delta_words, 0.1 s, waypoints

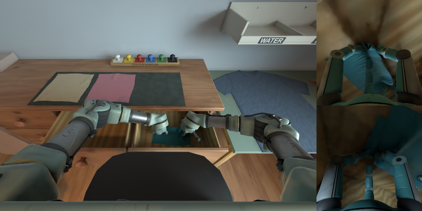R 184 732 399, 6 95 32, -100 5 4, 31, tips 0 -24 146, 20 12 147, -21 12 147. L 3 734 394, 0 95 31, 0 -31 95, 37, tips 0 27 146, 23 -13 146, -23 -13 146. Base. Head 0 50. Camera 1389, 0 77 63, 100 0 0

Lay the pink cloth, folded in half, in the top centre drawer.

R right 2 up 6 tipaway 0 open 9t500495500i505503500m495503500 L up 4 away 6 tipaway 0 open 8t500504500i503498500m496498500 B501499500 E502500
